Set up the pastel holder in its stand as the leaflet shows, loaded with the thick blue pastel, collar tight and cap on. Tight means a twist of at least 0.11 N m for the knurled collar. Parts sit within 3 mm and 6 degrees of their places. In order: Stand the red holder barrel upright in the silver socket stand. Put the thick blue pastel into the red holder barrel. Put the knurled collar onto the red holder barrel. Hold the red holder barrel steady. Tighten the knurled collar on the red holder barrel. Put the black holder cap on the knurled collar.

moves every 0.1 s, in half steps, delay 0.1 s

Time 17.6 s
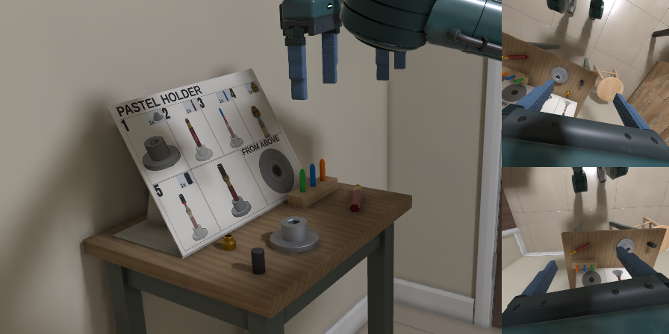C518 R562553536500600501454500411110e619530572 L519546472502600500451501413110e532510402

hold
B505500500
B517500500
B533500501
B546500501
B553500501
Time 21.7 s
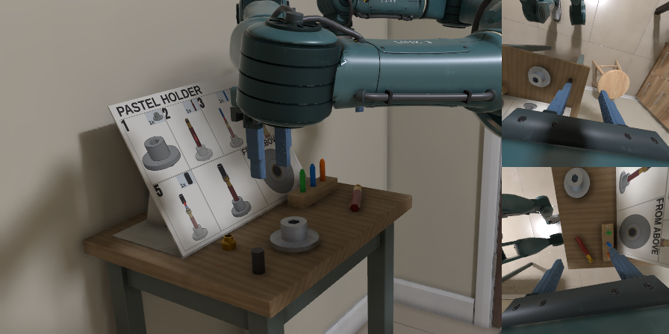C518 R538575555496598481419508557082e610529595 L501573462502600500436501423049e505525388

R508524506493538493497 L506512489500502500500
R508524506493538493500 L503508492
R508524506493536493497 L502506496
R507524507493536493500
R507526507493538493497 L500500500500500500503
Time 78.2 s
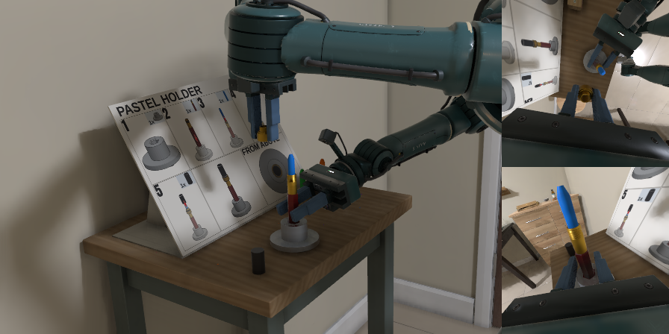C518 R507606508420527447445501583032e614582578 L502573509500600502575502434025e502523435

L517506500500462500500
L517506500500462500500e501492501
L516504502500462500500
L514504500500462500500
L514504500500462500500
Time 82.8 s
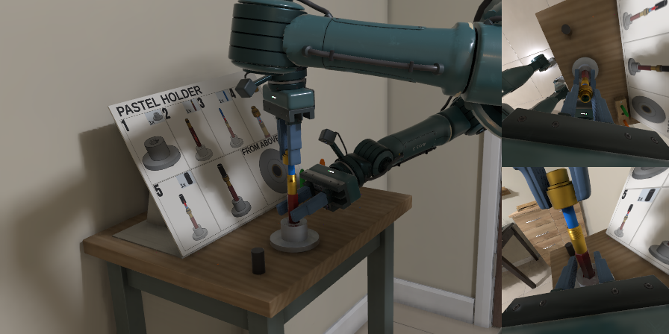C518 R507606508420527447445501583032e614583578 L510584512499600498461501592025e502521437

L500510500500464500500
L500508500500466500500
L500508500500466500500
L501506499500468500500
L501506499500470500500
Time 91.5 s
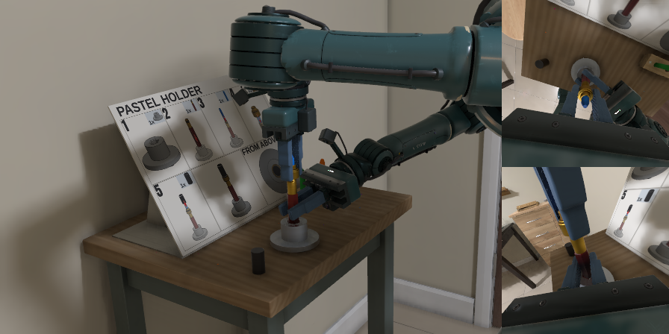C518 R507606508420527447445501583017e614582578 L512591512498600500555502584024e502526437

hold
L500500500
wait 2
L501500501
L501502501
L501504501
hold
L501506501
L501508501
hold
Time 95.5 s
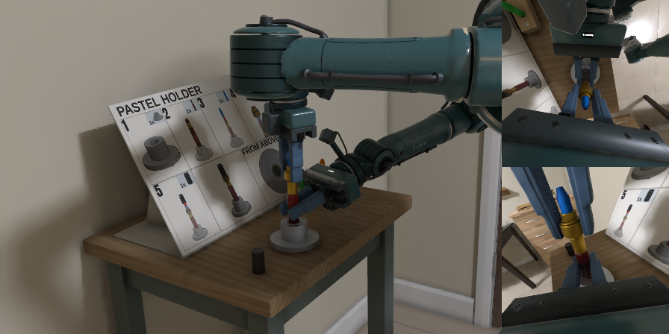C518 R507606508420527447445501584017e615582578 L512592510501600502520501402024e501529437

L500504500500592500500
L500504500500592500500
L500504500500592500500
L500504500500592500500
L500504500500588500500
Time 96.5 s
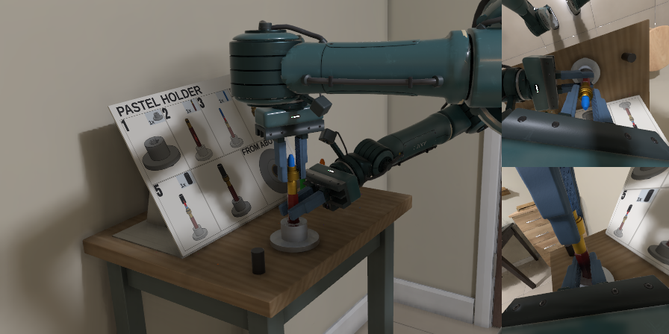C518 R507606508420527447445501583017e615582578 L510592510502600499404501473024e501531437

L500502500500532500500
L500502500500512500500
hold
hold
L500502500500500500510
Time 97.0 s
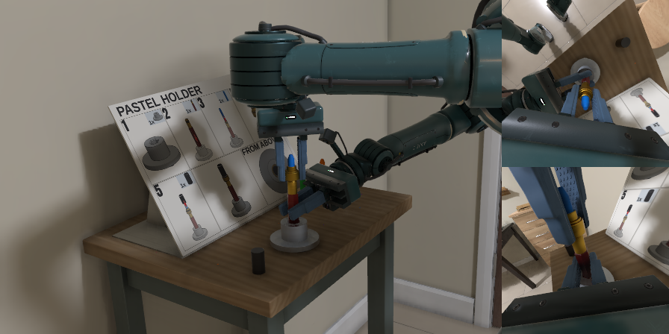C518 R507606508420527447445501583017e615582578 L510592511501600498400501499024e501531437

hold
L501500501
hold
L500500500500494500500
L500500500500468500500e500492497
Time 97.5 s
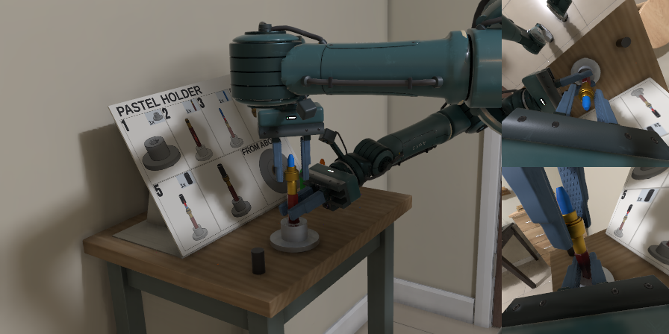C518 R507606508420527447445501583017e615582578 L510592511501600498400501500034e501531437

L500500500500440500500
L500500500500422500500
L499500499500416500500
L499500499500414500500
L500500500500412500500
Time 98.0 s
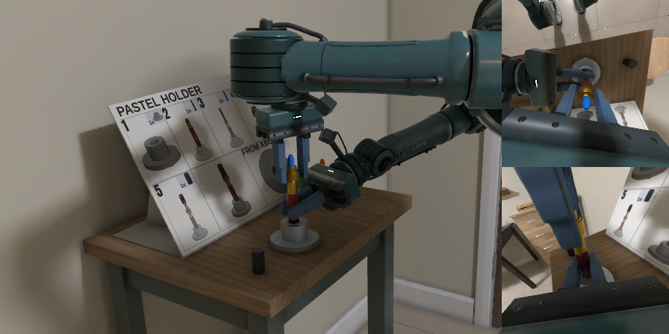C518 R507606508420527447445501583017e615582578 L510592510502600499414501448034e501530437

L500500500500408500500
L500502500500404500500
L500502500500400500500
L500500500500398500500e500492500
L500500500500398500500
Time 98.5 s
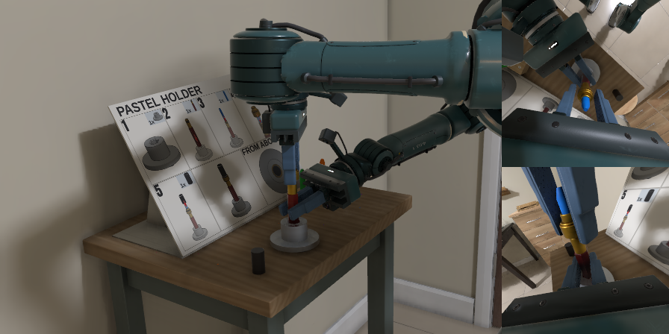C518 R507606508420527447445501583017e615582578 L511593509502600501484501401034e501530437

L500500500501398501500
L500502500501396501500
L500500500500394500500
L500500500500392500500
L500500500500392500500e500492500
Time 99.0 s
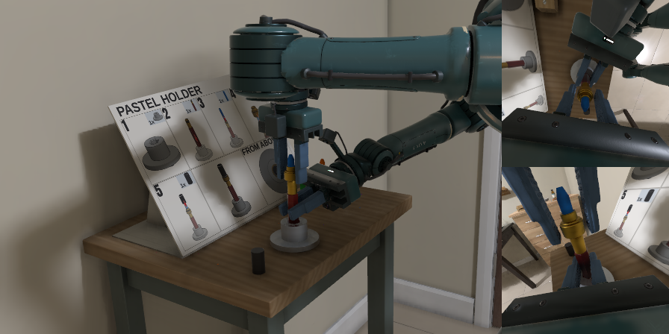C518 R507606508420527447445501583017e615582578 L513593510500600502578501438034e501529437

Re500508500 L500500500500392500500
L500500500500392500500e500492500
Re501510501 L500500500500392500500
L500496500501392501500e500488500
Re500508503 L501502499500394500500
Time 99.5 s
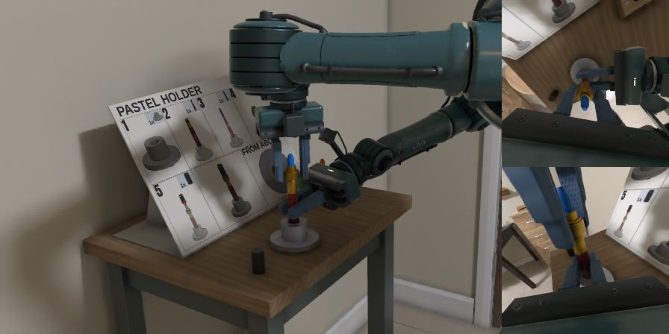C518 R507606508420527447445501583017e615582578 L513593511498600501595501532034e502528437

L499496501500394500500e501488501
L500502500500398500500
L499498501500398500500
L500502500500400500500
L500500500500402500500
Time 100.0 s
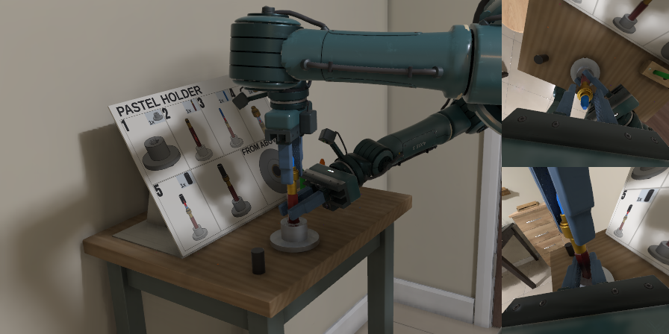C518 R507606508420527447445501583017e615582578 L512592512498600499537501593034e502526437

L500500500500406500500
L500500500500408500500
L499500499500412500500
L500500500500416500500e501488501
L501500499500418500500
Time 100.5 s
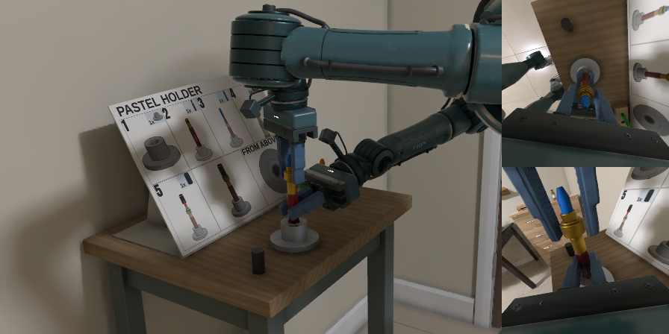C518 R507606508420527447445501583017e615582578 L511592512499600498454501589034e502525437

L503500500500426500500
L500500500500456500500
L500500500500484500500
hold
hold
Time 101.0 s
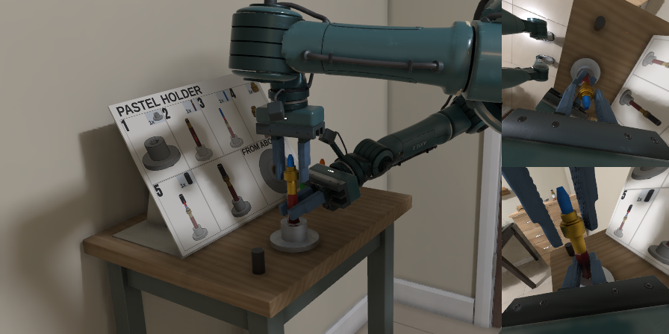C518 R507606508420527447445501583017e615582578 L510592511500600498416501555034e502524437

L499500499500502500496
hold
hold
L500500500500500500496
hold
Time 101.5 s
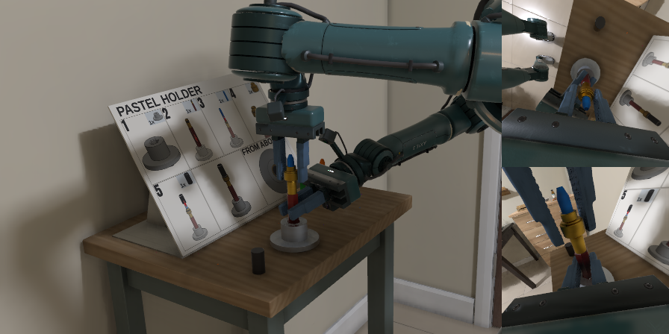C518 R507606508420527447445501583017e615582578 L510592511500600498417501555027e502524437

L501500501500500500496
hold
L500500500500500500496
L500500500
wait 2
L501500499500522500500
L501500499500544500500
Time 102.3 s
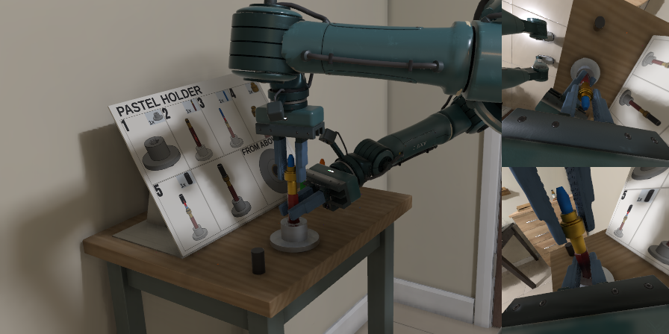C518 R507606508420527447445501583017e615582578 L510592511500600498417501555025e502524437

L501500499499558499500
L501500501499566499500
L501500501500572500500
L501500501500576500500
L500500500500582500500
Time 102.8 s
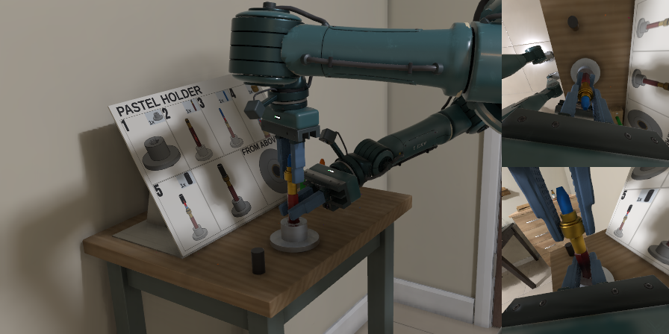C518 R507606508420526447445501583017e615582578 L511592512499600498457501590025e502525437

L500500500500586500500
L500500500500588500500
L500500500500590500500
L500500500500590500496
L499500501500592500500
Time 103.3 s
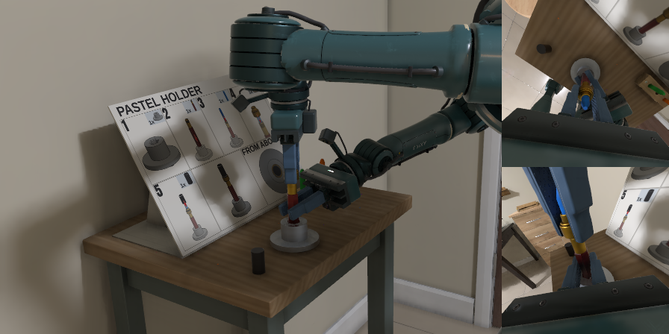C518 R507606508420527447445501584017e615582578 L512592512498600499534501594025e502526437

L500500503500592500500
L501500501500592500500
L500500500500590500500
L500500500501586499500
L500500500501584499500
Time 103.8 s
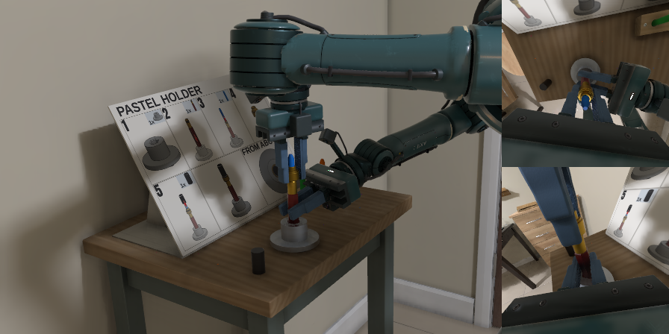C518 R507606508420526447445501584017e615582578 L513592511498600501593502538024e502528437

L501500501500580500500
L501500501500574500500
L501500501500570500500
L501500501500562500500
L501500501500554500500
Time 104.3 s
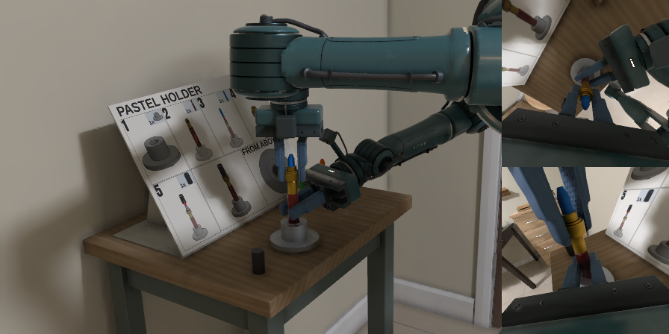C518 R507606508420526447445501583017e615582578 L513593510499600502595502468024e501529437

L501500501501532499500
L501500501501512499500
hold
hold
L500500500500522500500
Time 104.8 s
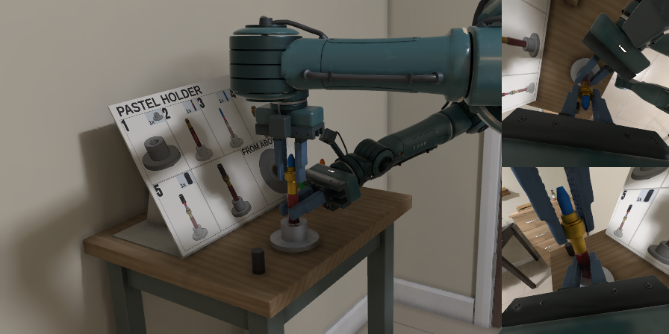C518 R507606508420526447445501583017e615582578 L513593510499600502583502444024e501529437

L500500500500546500500
L500500500500560500500e500496500
L501500501500568500500
L501500501500574500500
L503502500500580500500
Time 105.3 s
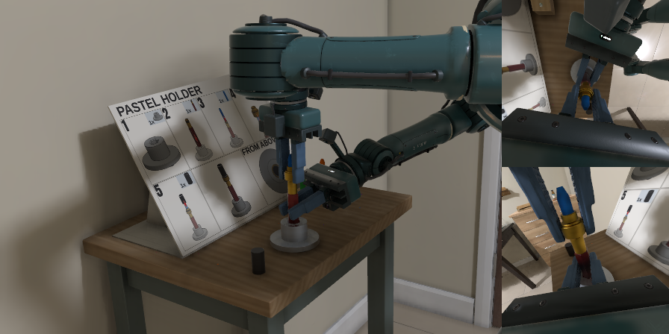C518 R507606508420526447445501583017e615582578 L512592510500600502554502416024e501529437

L503500500501584499500
L501500499500588497500
L500500500499590499500
L500500500500592500500
L501500499500592500500
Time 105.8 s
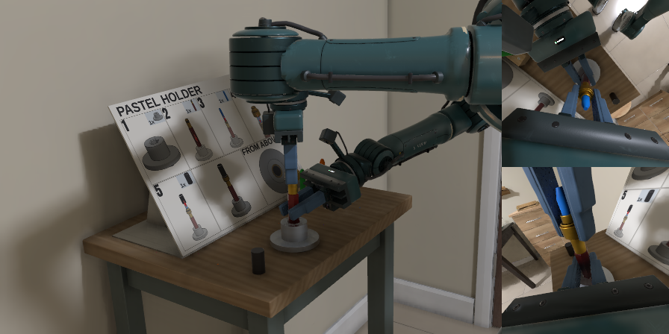C518 R507606508420527447445500583017e615582578 L511593509502600501479501402024e501530437

L501502499500590500500
L501502499500586500500
L501502499500584500500
L501500499500578500500
L500500500500572500500
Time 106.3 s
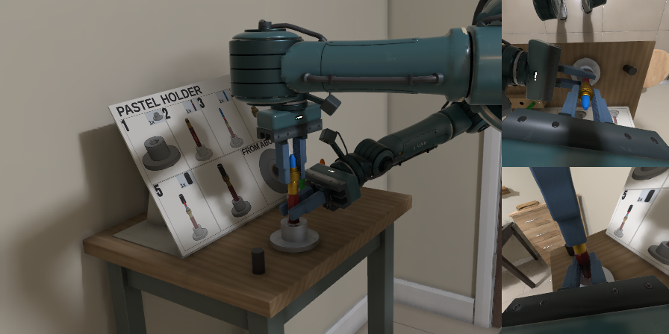C518 R507606508420527447445500583017e615582577 L510593510502600499414501449024e501530437

L500500500499564499500
L501500499499554499500
L501500499500534500500
hold
hold
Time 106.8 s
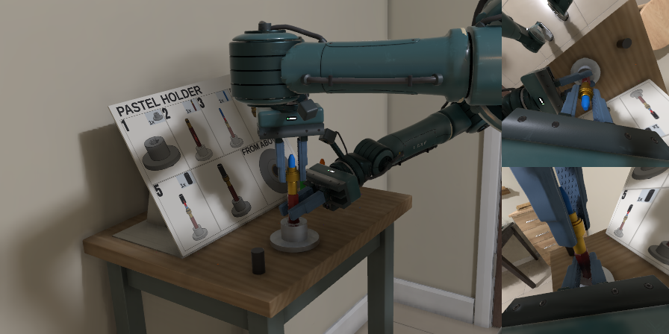C518 R507606508420527447445500583017e615582578 L510593511501600498400501499024e501531437

hold
L499500499501498499515
L499500499501498499510
hold
hold
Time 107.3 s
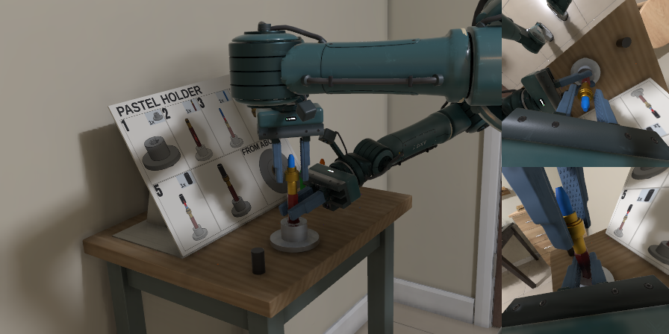C518 R507606508420527447445501583017e615582578 L510593511501600499400501499034e501531436

L500500500500486500500
L500500500500462500500
L500500500500438500500
L500502500499424499500
L500500500499418499500
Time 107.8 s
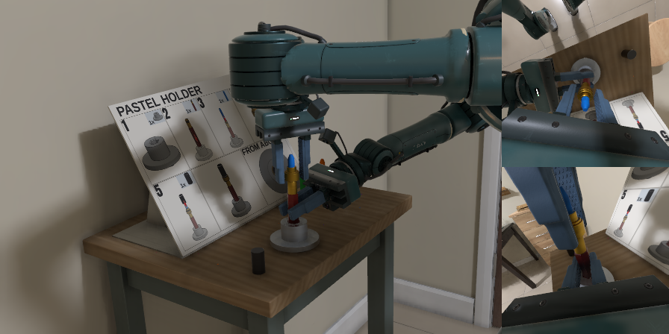C518 R507606508420527447445501583017e615582578 L510593510502600499406501467034e501531436

L500500500500410500500
L501500501500404500500
L500500500500400500500
L500500500500400500500
L500500500500398500500
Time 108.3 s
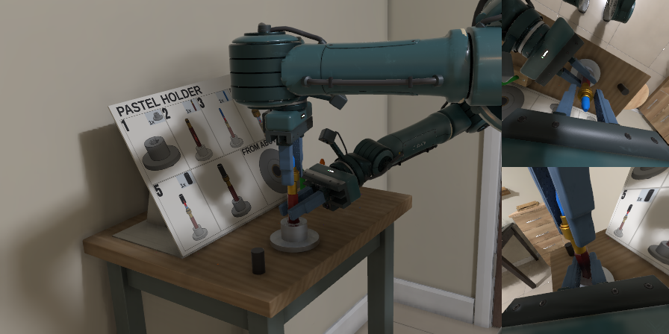C518 R507606508420527447445501583017e615582578 L511593509502600501464501407034e501531437

L500500500500398500500
L500500500500402500500e500492503
L500500500500408500500
L499500501500412500500
L500502500500420500500
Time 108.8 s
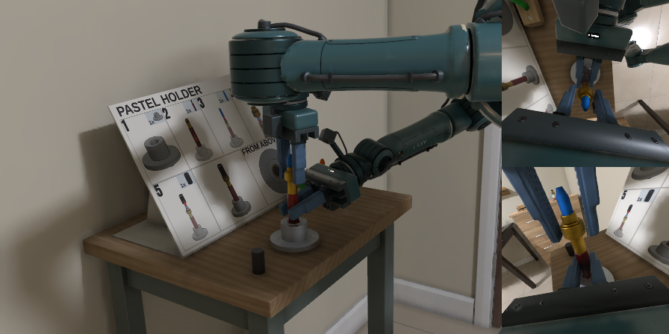C518 R507606508420527447445501583017e615581577 L512593510501600502550501414034e501530437

L500500500500428500500
L500498500500448500500
L500498500500476500500
L500500500
hold
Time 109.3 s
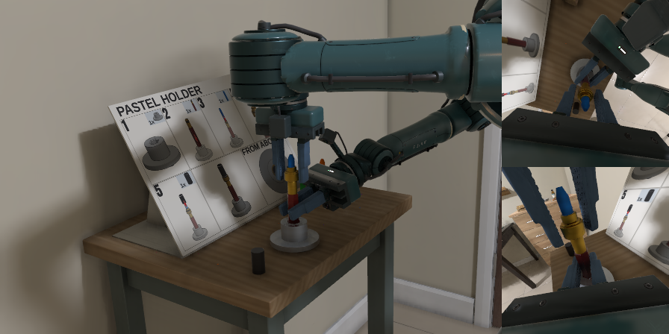C518 R507606508420527447445501583017e615581577 L513593510500600502583501445034e501530437

hold
L500500500500500500496
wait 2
L500500500500500500496
hold
L500500500500500500496
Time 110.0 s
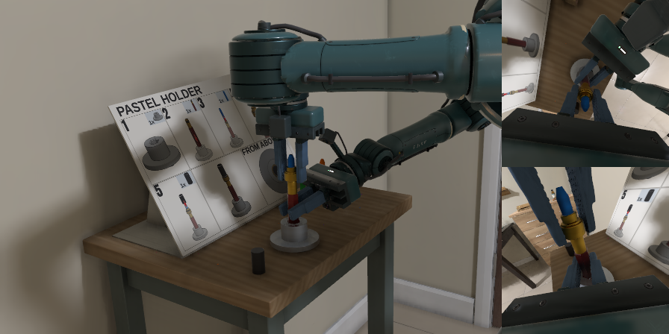C518 R507606508420527447445501583017e615581577 L513593510500600502584501445026e501530437

hold
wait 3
L500500500500524500500
L500500500500548500500
L500500500500560500500
L500500500500568500500
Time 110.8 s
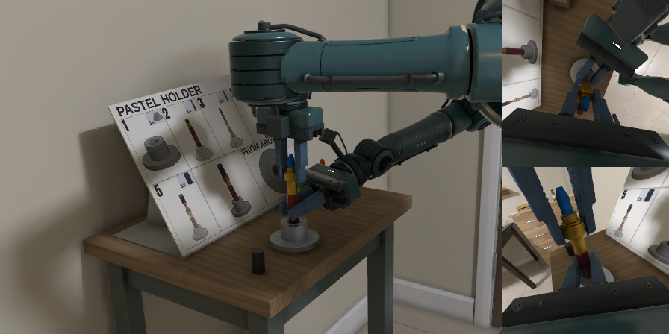C518 R507606508420527447445501583017e615581577 L513593510500600502569501428026e501531437

L500500500500576500500
L500500500500580500500
L500502500500584500500
L500502500500588500500
L500502500500590500500
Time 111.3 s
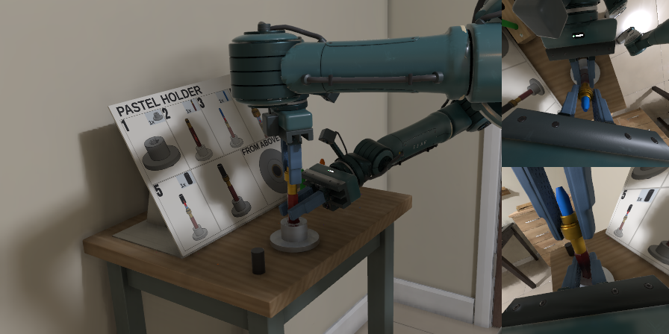C518 R507606508420527447445501583017e615581577 L512593509501600501512501401026e501531437

L500500500500592500500
L500500500500590500500
L500500500500590500500
L500500500500588500500
L500500500500584500500
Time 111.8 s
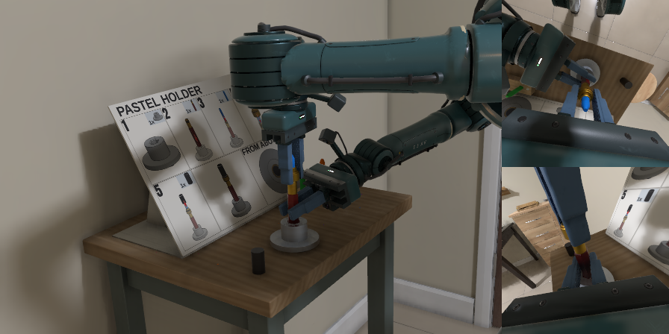C518 R507606508420527447445501583017e615581577 L511593510502600500434501425026e501531437

L500500500501578499500
L500500500501572499500
L501500501500564500500
L501500501500556500500
L501500501500534500500
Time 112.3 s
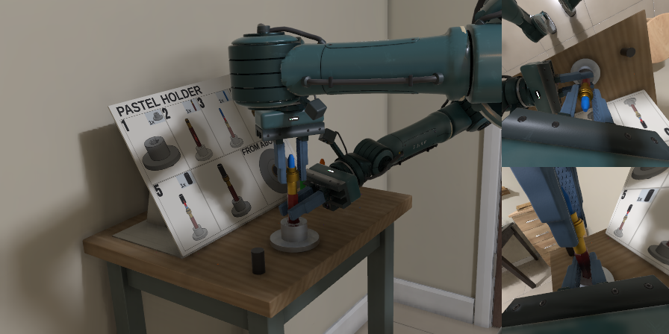C518 R507606508420527447445501583017e615581577 L510593510501600499401501484026e501531436

L500500500
hold
hold
L500500500500500500514
L500500500500500500508
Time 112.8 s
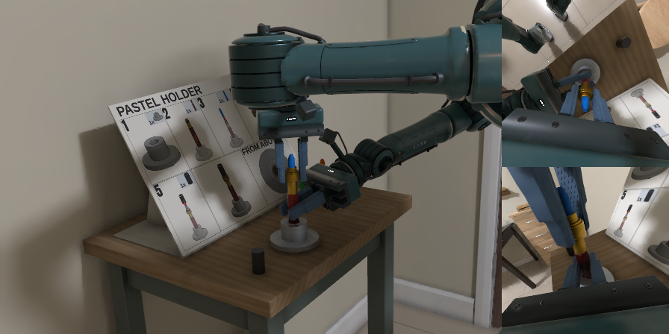C518 R507606508420527447445501583017e615581577 L510593511501600498400501499026e501531437

hold
hold
L500498500500484500500
L500500500500454500500
L499500501500430500500e500494500
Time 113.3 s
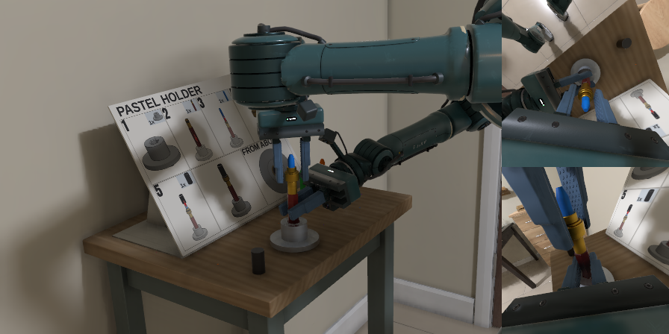C518 R507606508420527447445501583017e615581577 L510593510501600498400501495034e501531437

L499500501500418500500
L500500500500414500500
L501500499500412500500
L500500500500410500500
L500500500500406500500
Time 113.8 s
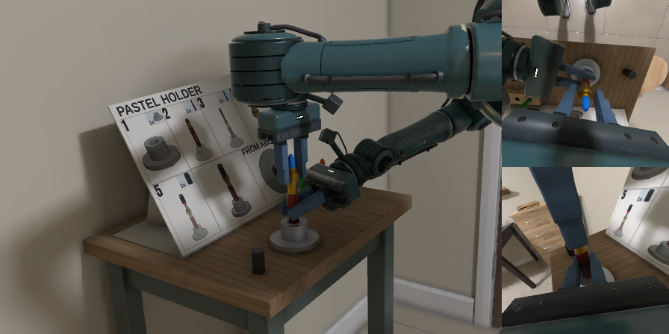C518 R507606508420527447445501583017e615581577 L511593510502600500429501429034e501531437

L500500500500402500500
L500500500500400500500
L500502500500398500500
L500500500500396500500
L500500500501396501500e499494499
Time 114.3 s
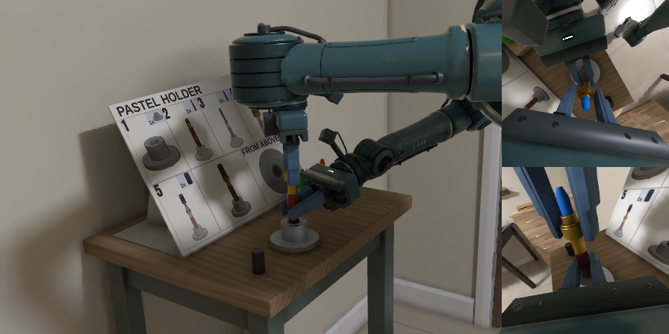C518 R507606508420527447445501583017e615581577 L512593509502600501512501401034e501531437

L500500500501394501500
L500500500500392500500
L500500500500392500500
L503500500500392500500
L501500499500394500500
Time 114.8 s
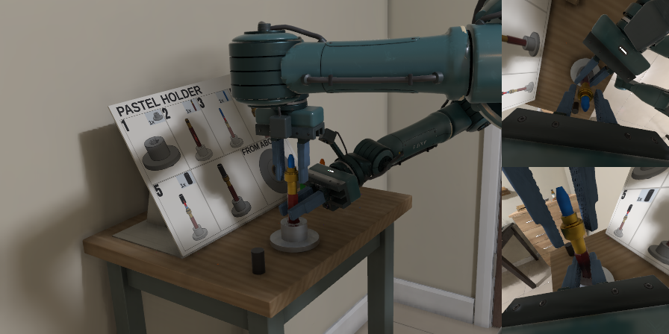C518 R507606508420527447445501583017e615581577 L513593510499600502589501455034e501531437

L500500500500392500500
L500500500500392500500
L500500500500394500500
L500500500500394500500e499494499
L500500500500396500500
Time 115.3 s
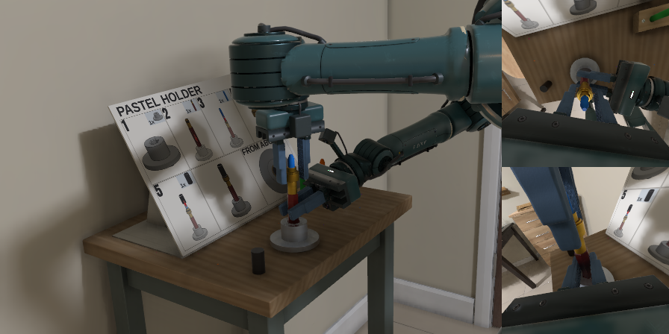C518 R507606508420527447445501583017e615581577 L513593512498600500587501549034e501531437

L500500500500398500500
L500502500500398500500
L500500500500402500500
L500500500500404500500
L499500499500408500500
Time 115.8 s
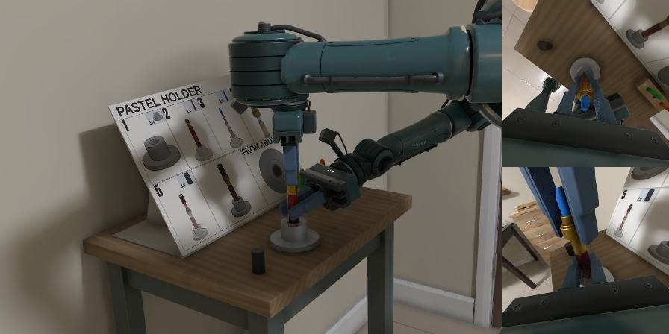C518 R507606508420527447445501583017e615581577 L512593512498600499511501599034e501531437

L497500500500410500500
L500500500500414500500
L501498501500416500500
L500498500500420500500
L500498500500440500500
